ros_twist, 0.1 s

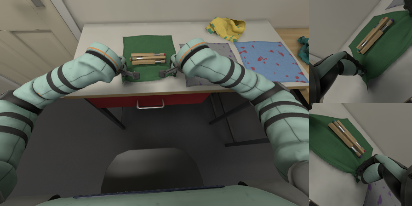R 494 -104 862, 2 0 -100, 100 1 2, 0, tips 14 38 102, 18 47 105, 4 43 103. L 494 95 862, 4 0 -100, -100 0 -4, 0, tips 11 -41 104, 18 -38 104, 3 -38 105. Base. Head -3 52. Camera 189 -4 1243, 41 -4 -91, -6 -100 1

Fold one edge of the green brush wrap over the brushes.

right_twist: {linear: {x: 0.000, y: 0.000, z: 0.000}, angular: {x: 0.00, y: 0.00, z: 0.00}}
right_gripper: {position: 0.000}
right_thumb: {thumb_x: 0.000, thumb_y: 0.000, thumb_z: 0.000}
right_index: {index_x: 0.000, index_y: 0.000, index_z: 0.000}
right_middle: {middle_x: 0.000, middle_y: 0.000, middle_z: 0.000}
left_twist: {linear: {x: -0.001, y: 0.000, z: 0.037}, angular: {x: 0.00, y: 0.00, z: 0.00}}
left_gripper: {position: 0.000}
left_thumb: {thumb_x: 0.000, thumb_y: 0.000, thumb_z: 0.000}
left_index: {index_x: 0.000, index_y: 0.000, index_z: 0.000}
left_middle: {middle_x: 0.000, middle_y: 0.000, middle_z: 0.000}
cmd_vel: {linear: {x: 0.000, y: 0.000}, angular: {z: 0.00}}
head: {pan: 0.00, tilt: 0.00}
